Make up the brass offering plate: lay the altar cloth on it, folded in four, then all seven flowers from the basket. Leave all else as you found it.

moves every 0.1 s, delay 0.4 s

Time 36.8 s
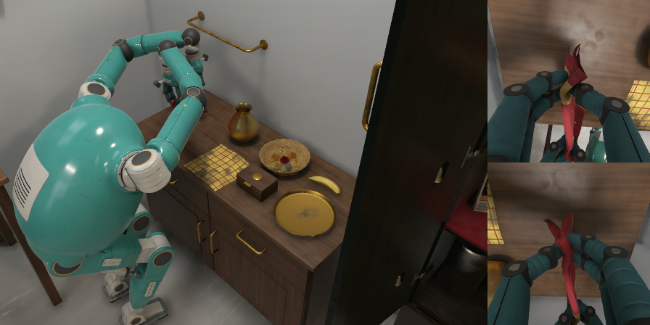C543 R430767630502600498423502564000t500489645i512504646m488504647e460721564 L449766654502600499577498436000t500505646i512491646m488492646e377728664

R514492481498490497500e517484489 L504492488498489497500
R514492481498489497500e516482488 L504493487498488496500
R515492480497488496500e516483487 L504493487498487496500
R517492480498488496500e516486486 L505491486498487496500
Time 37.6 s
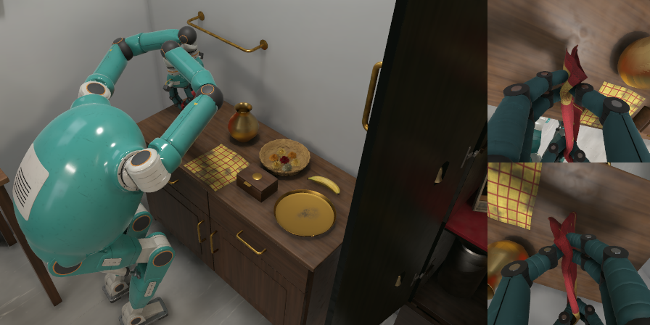C543 R442761616511599496408512538000t500489645i512504646m488504647e474712556 L453761645511599495592488462000t500505646i512491646m488492646e377725664

R521494478499487496500 L505493482499486495500
R522495479499486495500 L506495482499486496500
R523494480499486495500 L507495483500486496500
R523494480500487496500 L508495483500486496500
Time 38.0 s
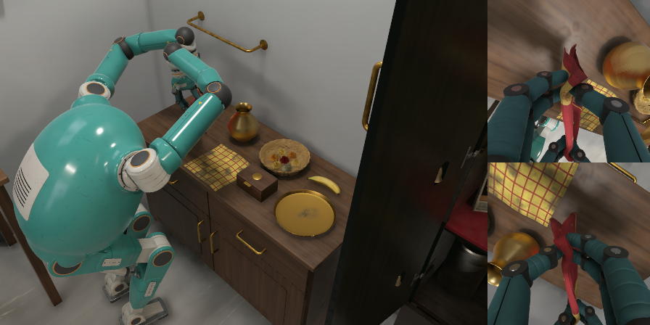C543 R450758607518598497404518519000t500489645i512504646m488504647e482706548 L455757638518598496596482481000t500505646i512491646m488492646e378725663

R524494481500487496500 L509494483500486496500
R525495483500487495500e515494475 L509495484501486496500
R526495484500488495500e515496474 L509495484501486496500
R525495485500488496500e515499474 L510496484501486496500
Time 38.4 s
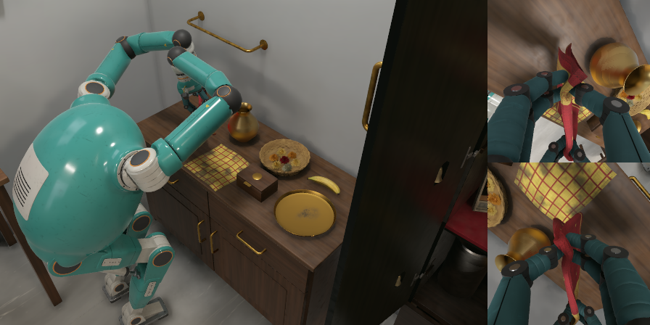C543 R460755599525597500403525498000t500489645i512504646m488504647e490704540 L458755630525597500597475501000t500505646i512491646m488492646e382724663

R525496486500488496500 L511496485501487496500
R525496487501489496500 L510496486501488496500
R524496488501489497500 L510497486501488497500
R523497489501490497500 L510497486502489497500
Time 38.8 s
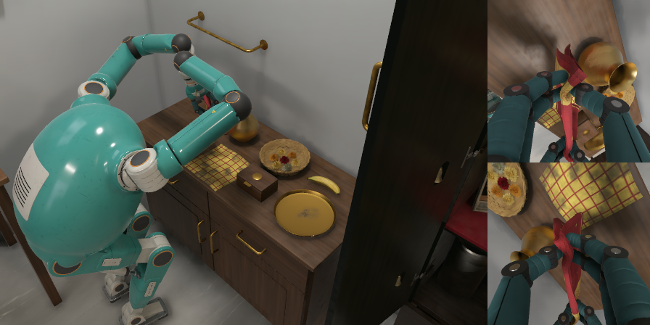C543 R470753592531595507407531480000t500490645i512504646m488504647e498702529 L463752622530595506593469520000t500505646i512491646m488492646e389723661

R523498490501491497500 L510497487502490498500e516488491
R521497491501491497500 L509498488501490498500e512482491
R519497492501492497500 L508498490501490498500e512483490
R517498492501493498500 L508498491502492498500e512488491
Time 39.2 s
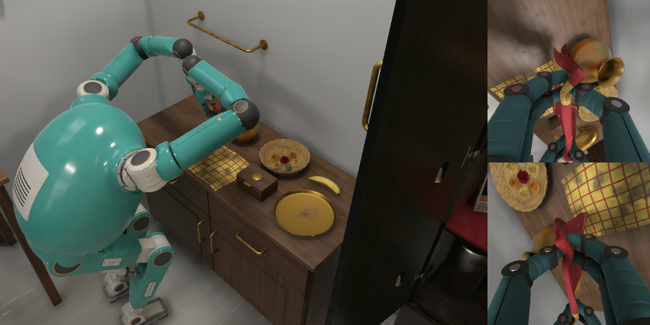C543 R480751587533593514414536464000t500490645i512504646m488504647e504703518 L468751616534593513586464536000t500505646i512491646m488492646e398721658

R516499493501494498500 L507499492502493498500e511491491
R514499495501495498500 L506499493501494499500e509491492
R509499497
hold
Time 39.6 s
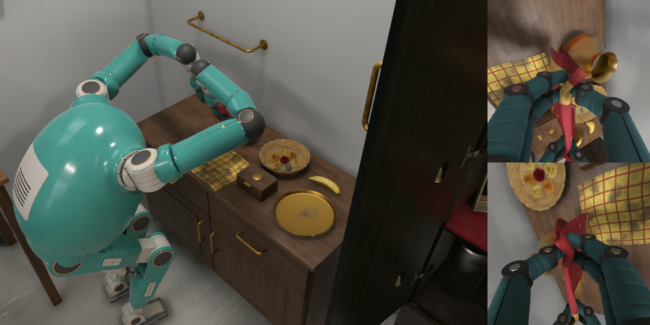C543 R488750584535592520421540453000t500490645i512504646m488504647e507704509 L472749610535592520579460547000t500505646i512491646m488492646e405715653

hold
hold
hold
hold
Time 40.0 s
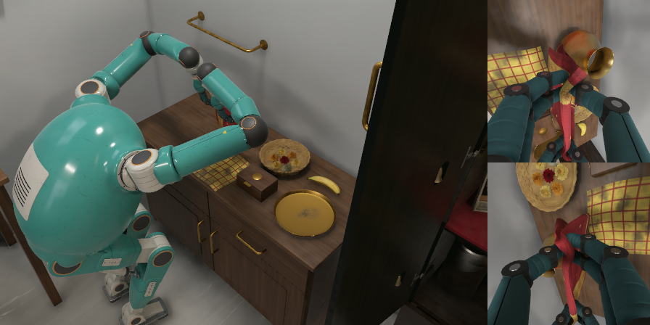C543 R493749582535591524426542447000t500490645i512504646m488504647e509705503 L475749607535591524574458552000t500505646i512491646m488492646e409712650

hold
B501498495
B504492485
B508485471
B512478458
B515473448
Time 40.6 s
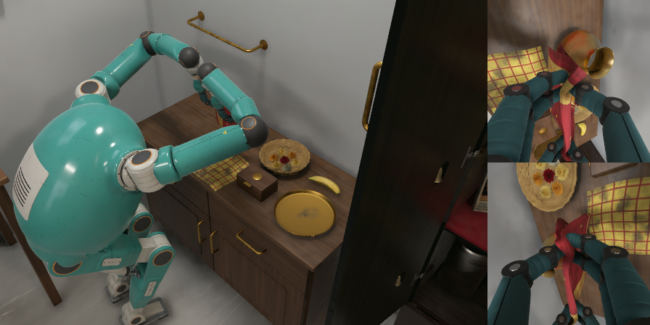C543 R493749582535591524426542447000t500490645i512504646m488504647e509705503 L475749607535591524574458552000t500505646i512491646m488492646e409712650

B516469440
B517466435
B518465433
B517465434
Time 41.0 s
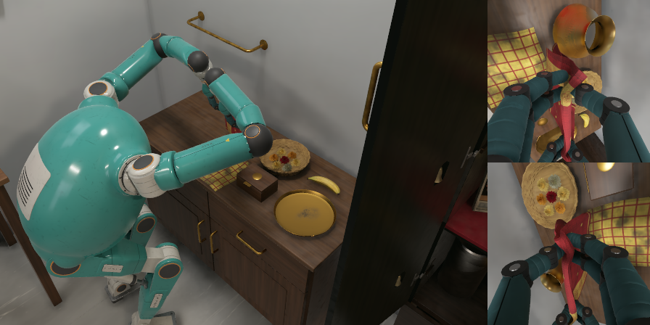C543 R501749573536591522423542452000t500490645i512504646m488504647e513705490 L484749599537591521577458547000t500505646i512491646m488492646e425712644

R502500499 B516468438
B514472445
B512477455
B509483467
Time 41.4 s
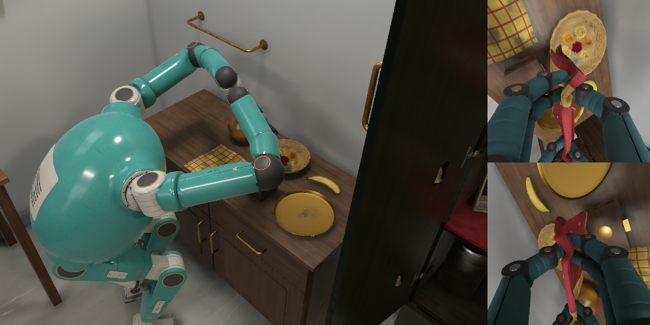C543 R525749536540591514415542469000t500490645i512504646m488504647e519705456 L514749566540591514585458530000t500505646i512491646m488492646e462712625

B506490480
hold
hold
R499500501500500500500 L499500501 B500500500
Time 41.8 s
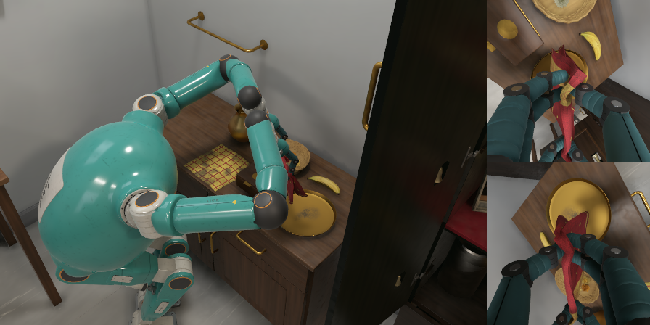C543 R538749504542591507411542484000t500490645i512504646m488504647e519705426 L532749535542591507589458515000t500505646i512491646m488492646e490712602

R500500500
hold
hold
hold
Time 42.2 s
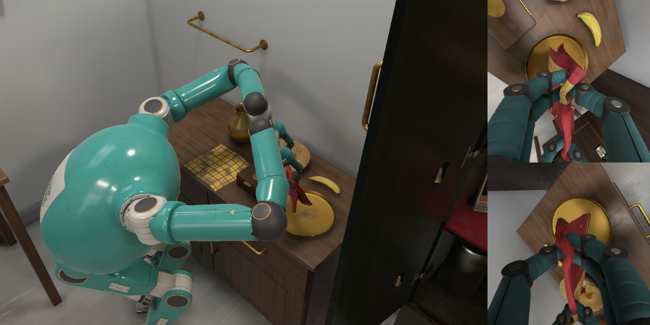C543 R540749497542591506410542487000t500490645i512504646m488504647e518705419 L535749528542591505590458512000t500505646i512491646m488492646e496712596

L500500501
hold
hold
hold
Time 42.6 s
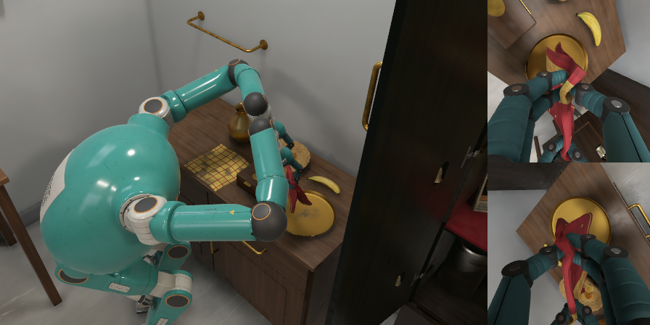C543 R540749497542591506410542487000t500490645i512504646m488504647e518705419 L535749527542591505590458512000t500505646i512491646m488492646e496712596

hold
hold
hold
hold
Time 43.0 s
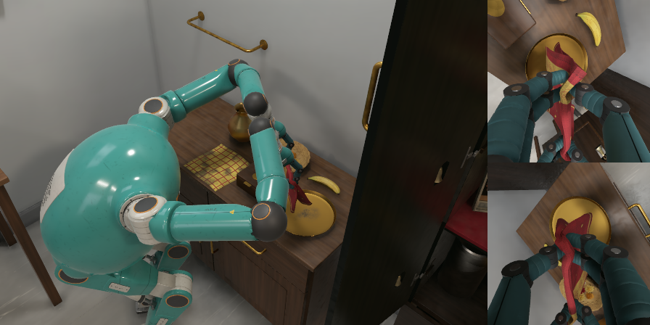C543 R540749497542591506410542487000t500490645i512504646m488504647e518705419 L536749527542591505590458512000t500505646i512491646m488492646e496712596

hold
hold
R506501500500500500500 L504501501500499500500
R511502501500499500500 L508502502500498500500
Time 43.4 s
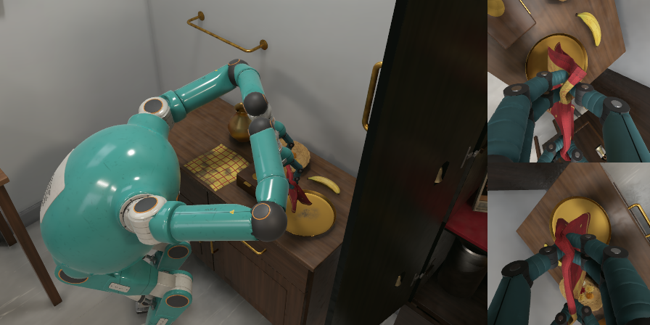C543 R540749497542591506410542487000t500490645i512504646m488504647e518705419 L536749527542591505590458512000t500505646i512491646m488492646e496712596

R515503502500498500500 L511504503500498500500
R518504502500497500500 L513505503500497500500
R521505503500497499500 L515506503500496500500
R522506503500497499500 L517507503500496500500
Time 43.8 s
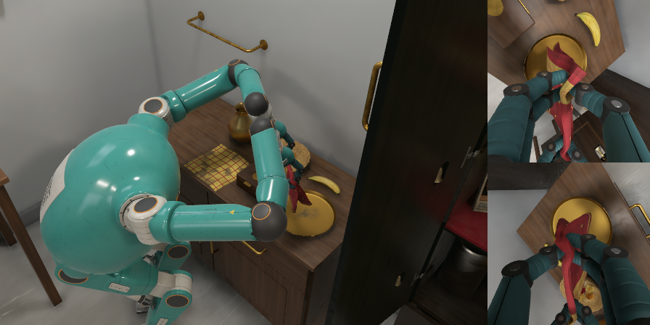C543 R541750497542591506410542486000t500490645i512504646m488504647e518706419 L537749527542591506590458513000t500505646i512491646m488492646e496712596

R523507504500496500500 L518508504500496500500
R524508504500496500500 L518508505500496500500
R525509505501496500500 L519509505500496500500
R525510505501496499500 L520511506501496500500
